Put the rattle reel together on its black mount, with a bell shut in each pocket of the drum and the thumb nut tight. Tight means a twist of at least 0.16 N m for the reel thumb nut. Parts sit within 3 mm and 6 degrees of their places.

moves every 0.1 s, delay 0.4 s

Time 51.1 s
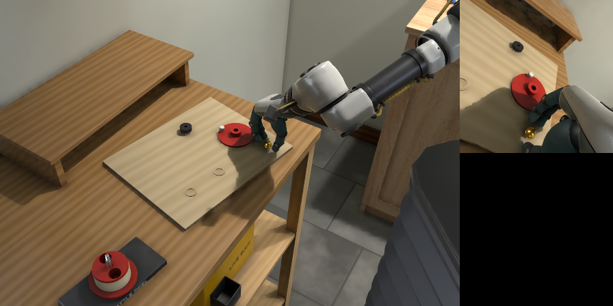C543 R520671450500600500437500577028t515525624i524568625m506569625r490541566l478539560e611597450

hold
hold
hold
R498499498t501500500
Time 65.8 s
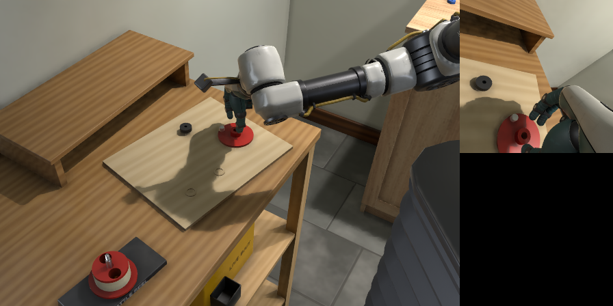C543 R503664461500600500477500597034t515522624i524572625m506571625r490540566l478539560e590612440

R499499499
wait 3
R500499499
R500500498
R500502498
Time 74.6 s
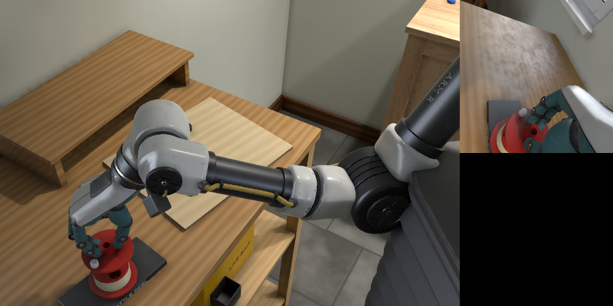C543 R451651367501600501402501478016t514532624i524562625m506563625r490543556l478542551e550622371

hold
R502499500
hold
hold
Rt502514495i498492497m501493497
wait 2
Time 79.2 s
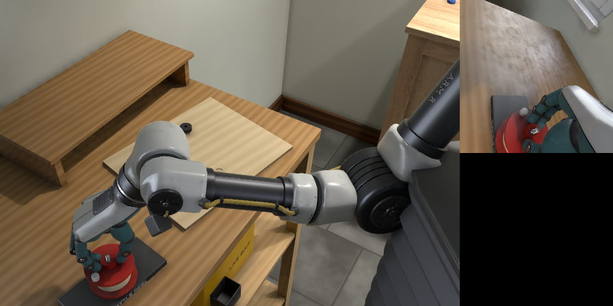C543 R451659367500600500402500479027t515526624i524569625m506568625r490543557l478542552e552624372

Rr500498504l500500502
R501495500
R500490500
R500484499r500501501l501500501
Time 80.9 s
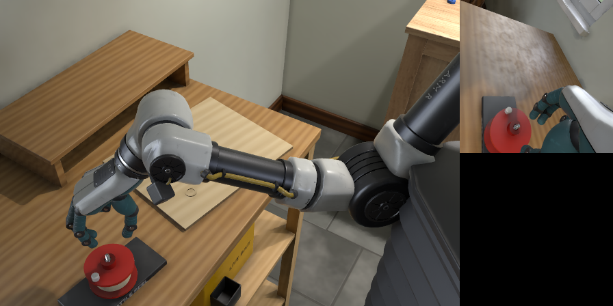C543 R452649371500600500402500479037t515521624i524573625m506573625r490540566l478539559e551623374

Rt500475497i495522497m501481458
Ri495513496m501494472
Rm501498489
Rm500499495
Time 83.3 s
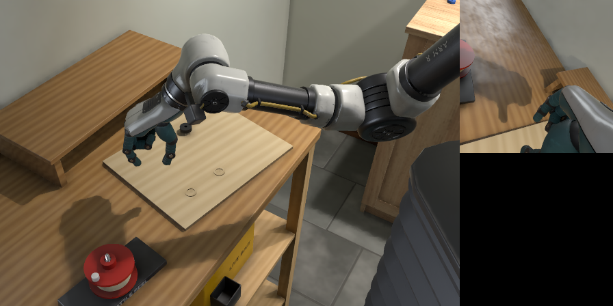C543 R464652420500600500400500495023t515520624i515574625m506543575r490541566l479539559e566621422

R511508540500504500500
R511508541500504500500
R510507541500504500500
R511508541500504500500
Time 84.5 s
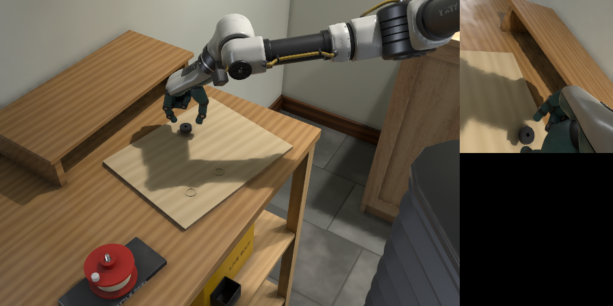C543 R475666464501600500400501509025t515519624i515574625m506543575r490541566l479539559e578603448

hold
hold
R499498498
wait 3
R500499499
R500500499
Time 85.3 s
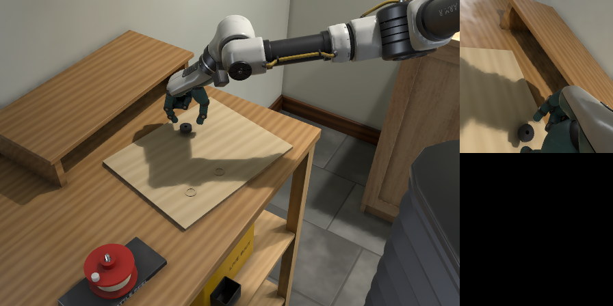C543 R475666464501600500400501509025t515519624i515574625m506543575r490541566l479539559e577603448

R500501499
R499503499
R498503499
R498503499
R500504499
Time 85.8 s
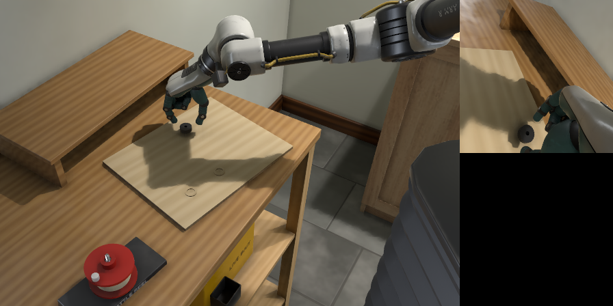C543 R475666464501600500400501509025t515519624i515574625m506543575r490541566l479539559e577604448

R501505499
R501504499
R500504500500500501500
R499503500
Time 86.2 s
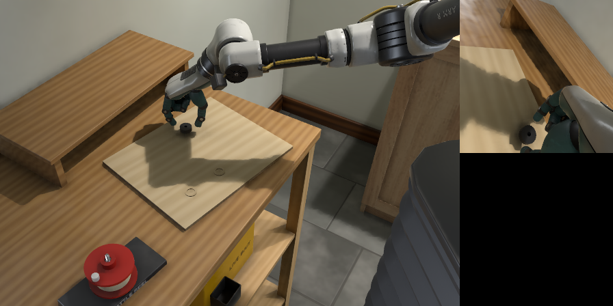C543 R474668464501600500400501509025t515519624i515574625m506543575r490541566l479539559e576605446

R499502499
hold
R501500499
hold
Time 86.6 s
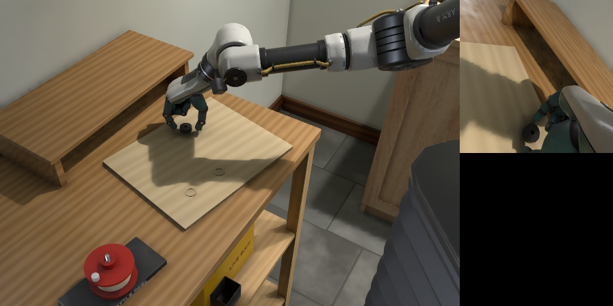C543 R475671464500600500400500509025t515519624i515574625m506543575r490541566l479539559e576607445

hold
hold
Ri499501500
hold
hold
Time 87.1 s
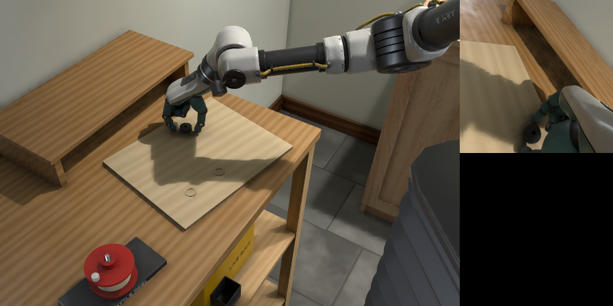C543 R474672464500600500400500509025t515519624i515575625m506543575r490541566l479539559e575607444

hold
R501499499t500509500i500491500
Rt500503500i501497500
R501499499t500507499i501493499m500500498r500500498l500500499
R501499499t501511498i502489498m500500497r500500497l500500497
Ri501488498m500500497
Rm500500497r500500497
Rt500508498i500491498m500500497r500500497l501501498
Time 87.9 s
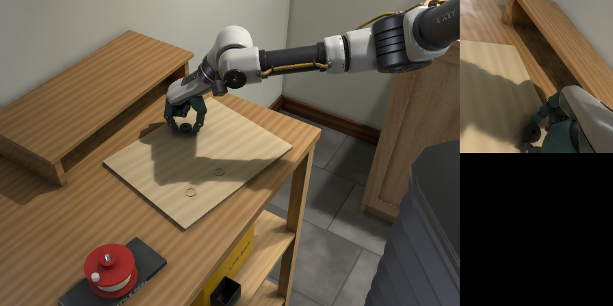C543 R475672464500600500400500509018t515524624i515570625m506543574r490541566l479539559e576607444

Rt500509498i501491498m500500497l501501498
Rm500500497r500500497l501501498
Rt500510498m500500497l500500498
hold
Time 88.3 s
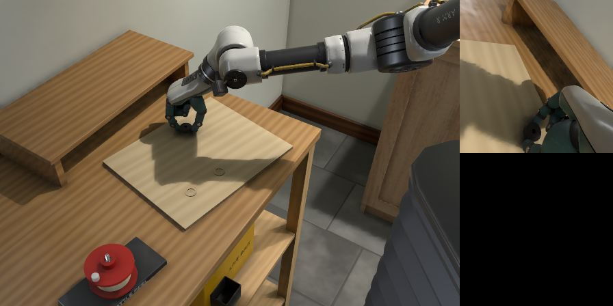C543 R475672464500600500400500509011t516528624i516565625m506543570r490541562l479539556e576607445

Rt501510498i501491498m500500497r500501497l500500498
hold
hold
R500497499m500501498r500501498l500501499
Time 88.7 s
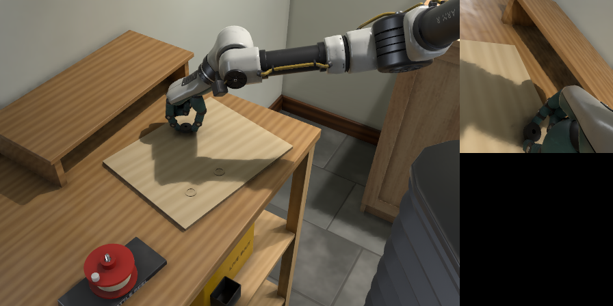C543 R475672464500600500400500509011t515529624i516565625m507544566r490540559l479540553e576607445

R500496498
R500495498
R501493498
R501492499
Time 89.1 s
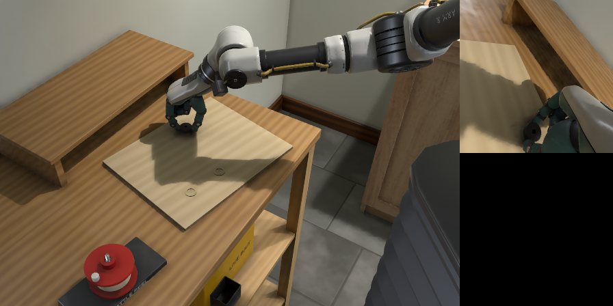C543 R475672464500600500400500509011t515529624i516565625m507544564r490541557l479540552e576607445

R500492499
R500494499
R500495499
hold
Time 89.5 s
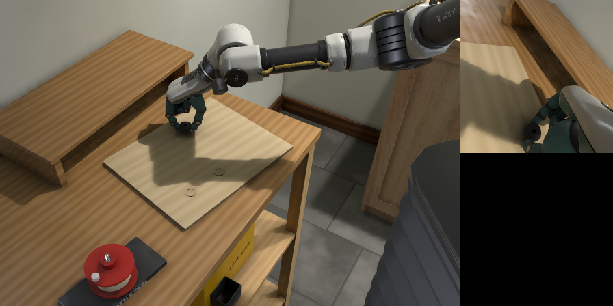C543 R475670464500600500400500509011t515529624i516566625m507545563r490542556l478541551e576606446

hold
hold
R499495493500499500500
R497492487500497500500
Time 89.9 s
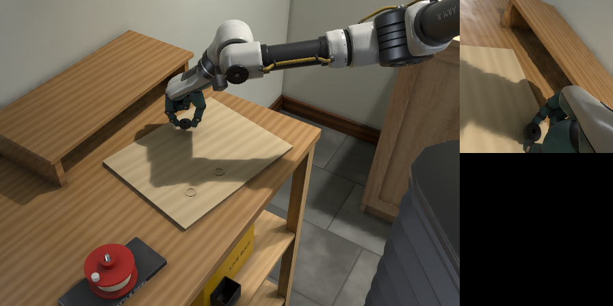C543 R475668464500600500400500509011t515529624i516566625m507545563r490542556l478541551e577605446

R495487481500496500500
R494484476500495500500
R493483474500494500500
R494483473500494499500
R494482474500494499500
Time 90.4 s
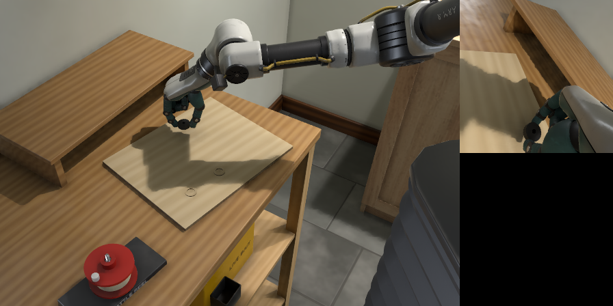C543 R473666460500600500400500506011t515529624i516566625m507545563r490542556l478541551e576605446

R494482473500494500500
R494485472500494500500
R494489471500494500500
R494492470500494500500t502510497i501490497r499501500l500501500
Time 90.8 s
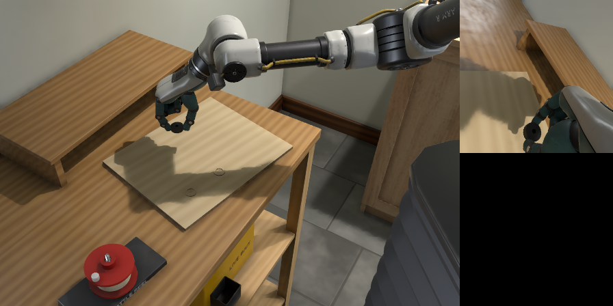C543 R471659449500600500400500498011t515529624i516566625m507545563r490542556l478541551e575606445

R494495468500493500500
R492495467500493500500
R492495467500493500500
R492495467500493500500
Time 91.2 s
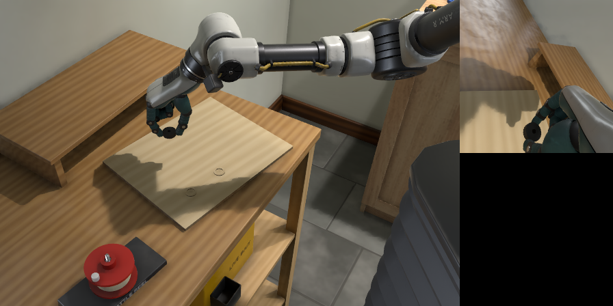C543 R468655438500600500401500489011t515529624i516566625m507545563r490542556l478541551e572610440

R492495468500493500500
R492495467500494500500
R493495467500494500500
R493495468500493500500
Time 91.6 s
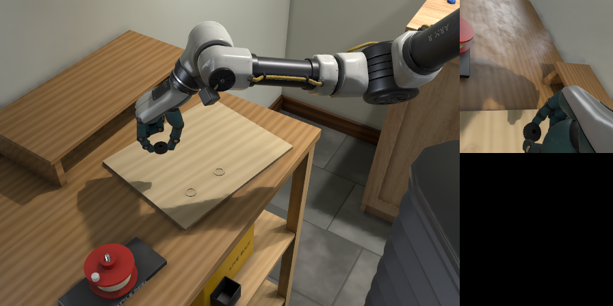C543 R465654425500600500402500479011t516529624i515565625m507545563r490543556l478542551e567616430

R493495470500493500500
R494495470500494500500
R494495468500494500500
R493496468500493500500
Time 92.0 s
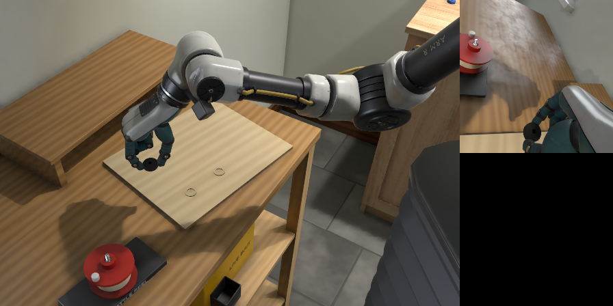C543 R462652412500600500405500470011t516529624i515565625m507545563r490543556l478542551e562621419

R493496469500493500500
R492496469500493500500
R492496469500493500500
R492495468500493500500
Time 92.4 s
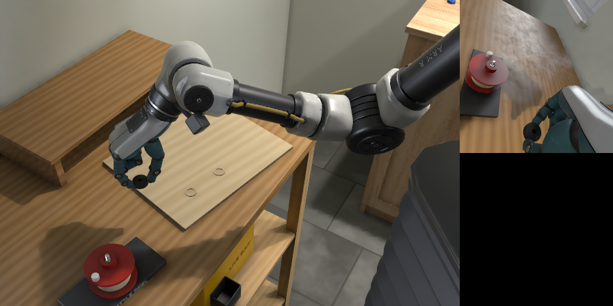C543 R459651399500600500408501461011t516529624i515565625m507545563r490543556l478542551e557623408

R493496468500494500500
R493496469500494500500
R493496469500494500500
R494498470500494501500
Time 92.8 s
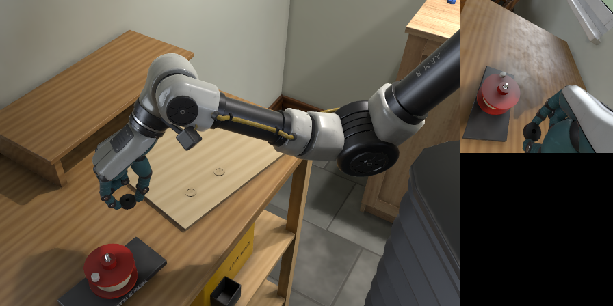C543 R456650387501600500412501452011t516529624i515565625m507545563r490543556l478542551e551623396

R496502472500495501500
R497505477500497500500
R498505483500498500500
R500503490
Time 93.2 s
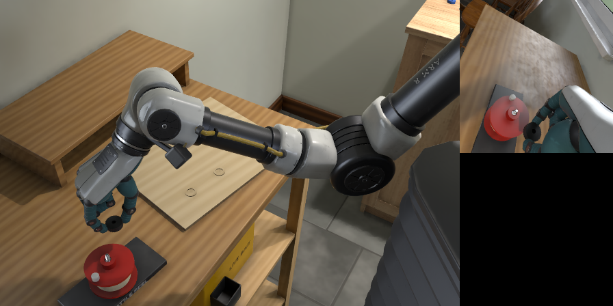C543 R452649374501600500416501445011t516529624i515565625m507545563r490543556l478542551e547622386

hold
R501499499
Rt500509498
hold
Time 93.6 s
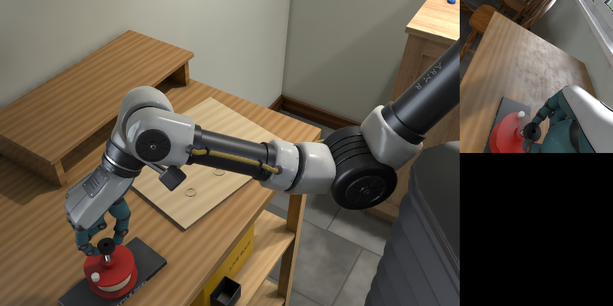C543 R451652367501600500418500442011t516529624i515565625m507545563r490543556l478542551e546621380

hold
hold
hold
R500499499
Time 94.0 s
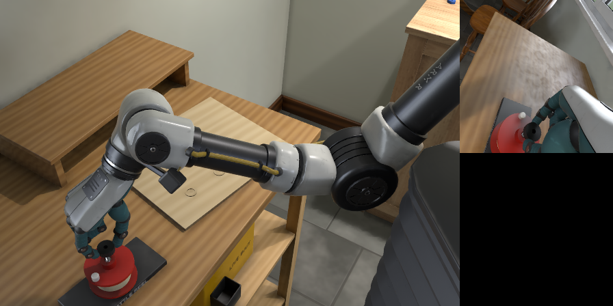C543 R451652367500600500418500442011t515528624i515565625m507545563r490543556l478542551e546621380

hold
R501500499
R501500499
R501500499
R501500499
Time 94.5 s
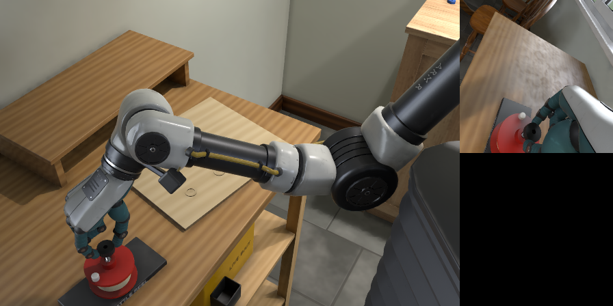C543 R451652367501600500418500442011t515528624i515565625m507545563r490543556l478542551e546621380

R501500499
R501500499
R501500499
hold
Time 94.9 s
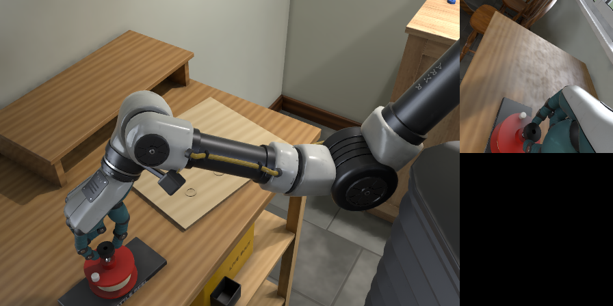C543 R451653367500600500418500442011t515528624i515565625m507545563r490543556l478542551e546621380

R501500499
R501500499
R501500499
R501500499
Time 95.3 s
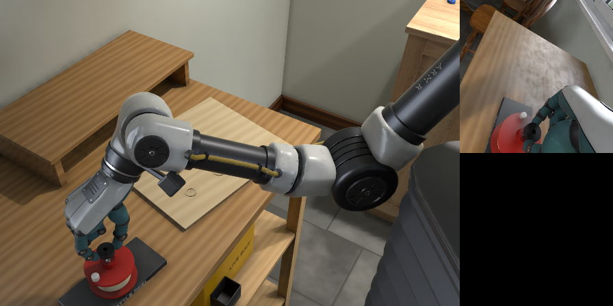C543 R451653367500600500418500442011t515528624i515565625m507545563r490543556l478542551e546621380

hold
R501500499
hold
R501500499
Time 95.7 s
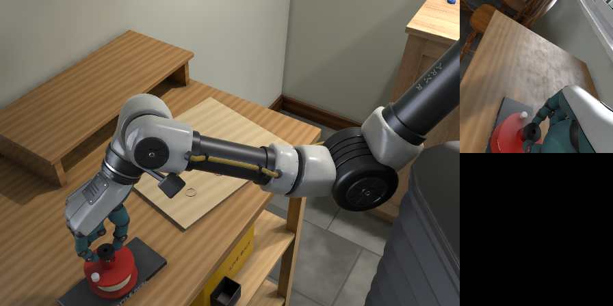C543 R451654367500600500418500442011t515528624i515565625m507545563r490543556l478542551e546621380

R501500499
hold
Rt502511498
hold
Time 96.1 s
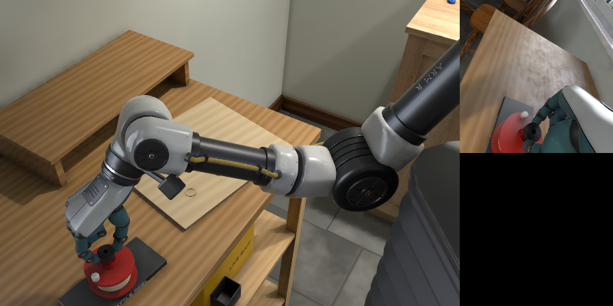C543 R451655367500600500418500442011t515528624i515565625m507545563r490543556l478542551e546621380

hold
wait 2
R501497499
hold
hold
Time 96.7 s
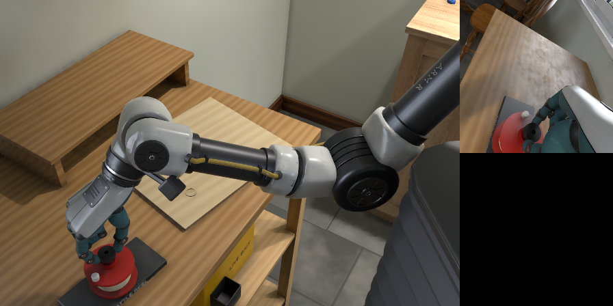C543 R451655367501600500418500442011t515528624i515565625m507545563r490543556l478542551e546621380

Rt501508498i501492498m500500501
Rt500499500i500501500m500500502r500500501l500500501
Rt499495500i500505500m500500503r500499502l500499502
Rt496496500i504504500r500499503
Rt490500500i510501500m500500502l501499502
Rt485505500i514495500m500500502r500500502l501500502
Rt486508500i513493500r500500502
Rt493508500i506492500m500500502
Rt502510500i499491499l500500501
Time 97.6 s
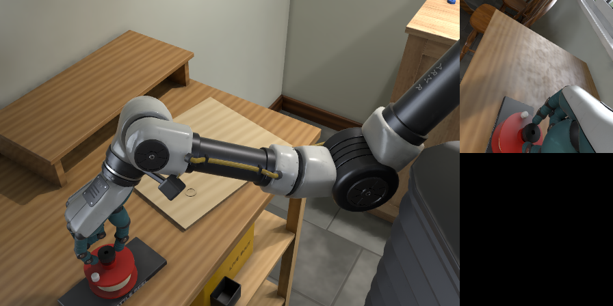C543 R451655367500600500418500442017t513524624i517569625m507545566r490542559l478541553e546621380

Rt508511499i494489497r500500501
Rt510507500m500500501
hold
Rt509505500i495494498
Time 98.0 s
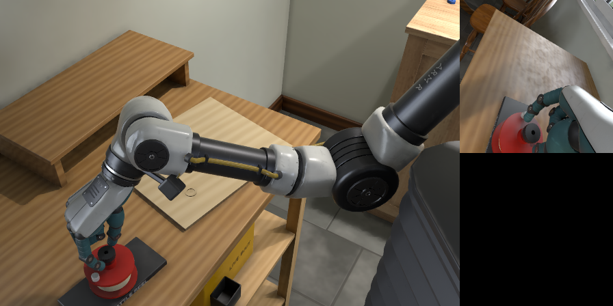C543 R451655367500600500418500442006t498532625i531561625m507544568r490542561l478541555e546621380

Rt510505499i494495498
Rt511505498i493495497l501500501
Rt512506498i493494497r500500501
Rt512507497i493493497
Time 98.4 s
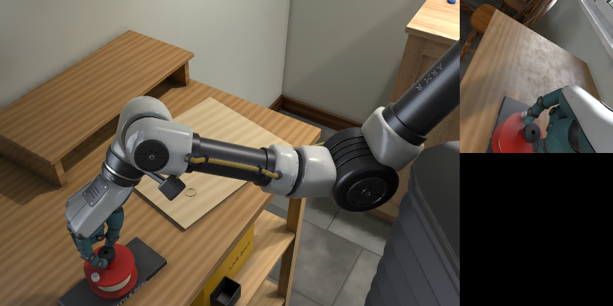C543 R451655367500600500418500442002t502534625i529559625m507544569r490542561l478541555e546621380

Rt511508497i494492497m500500501
Rt510510497
Rt505500500i497501500
Rt503498500i498503500
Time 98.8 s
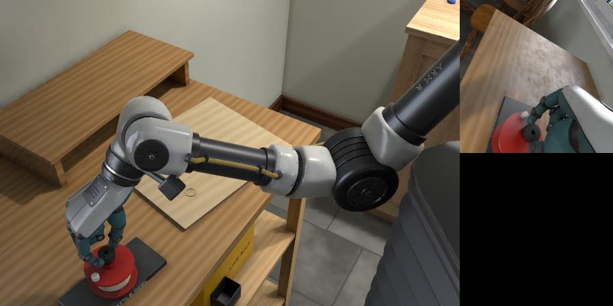C543 R451655367500600500419500442009t508530625i522563625m507544569r490542562l479541556e546621380

Rt503496500i499505500
Rt499496500i500504500
Rt492498500i507501500
Rt485503500i513497500
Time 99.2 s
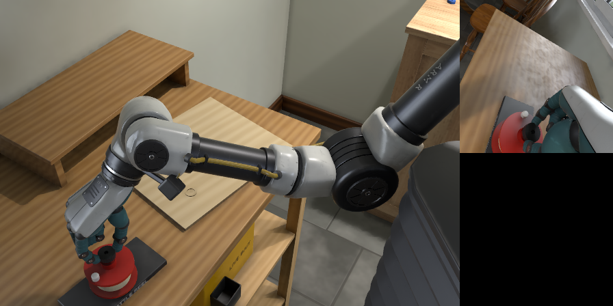C543 R451655367500600500418500442012t515527625i515565625m507544570r490542562l479541556e546621380

Rt484508500i516493500
Rt489509500i510492500
Rt498510499i502491499
Rt506511499i496490498
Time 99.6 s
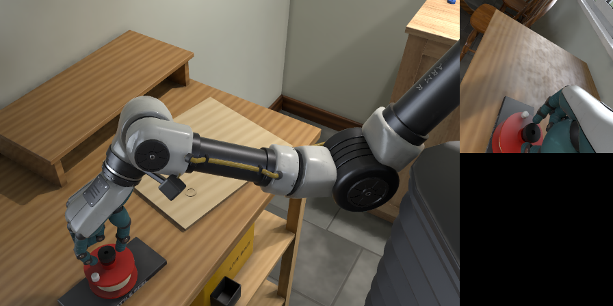C543 R451655367500600500418500442018t514524625i516569625m507544570r490542562l479541556e546621380

Rt509511499i494490497
Rt509505500i495493498
Ri495494498
Rt510504499i495494498
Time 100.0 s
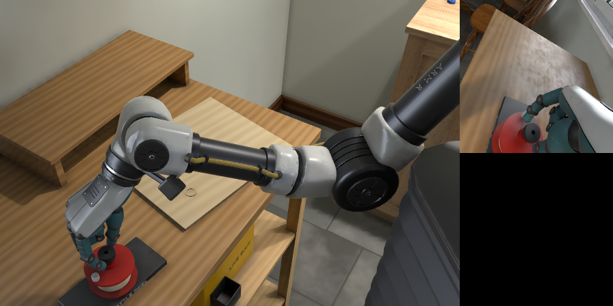C543 R451655367500600500418500442003t499534625i531560625m507544570r490542562l479541556e546621380

Rt510505498i494494497
Rt511506498i493494497
Rt512507498i493494497
Rt511508497i493493497
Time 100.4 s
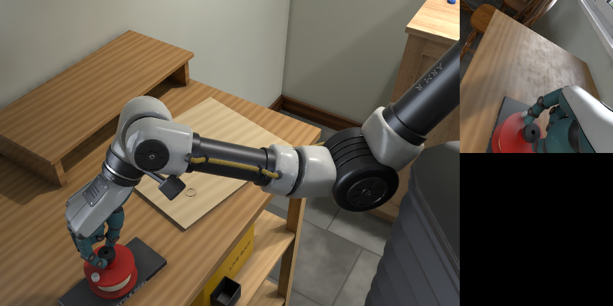C543 R451655367500600500418500442003t502534625i528560625m507544570r490542562l479541556e546621380

Rt511509497i495492497
hold
Rt504499500i498501500
Rt502496500i499505500
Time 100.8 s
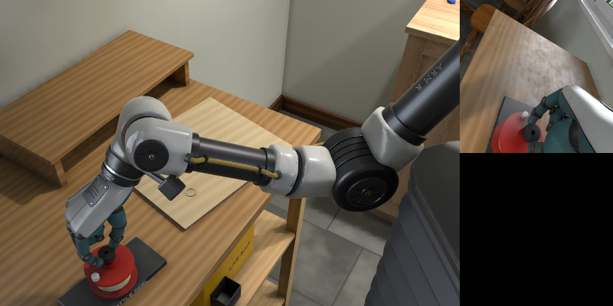C543 R451655367500600500419500442009t509529625i521564625m507544570r490542562l479541556e546621380

Rt501496500
Rt495497500i504503500
Rt488501500i511499500
Rt483506500i515494500
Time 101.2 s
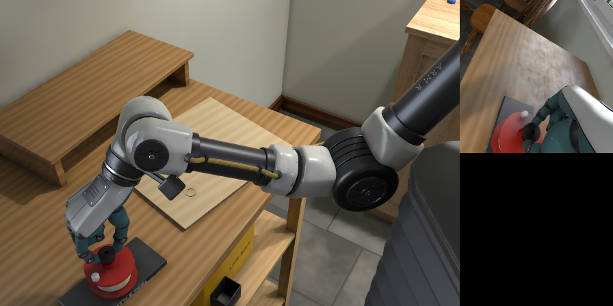C543 R451655367500600500418500442012t515527625i515566625m507544570r490542562l479541556e546621380

Rt485508500i513492500
Rt494509500i505492500
Rt503510499i498491498
Rt509511499i494489497
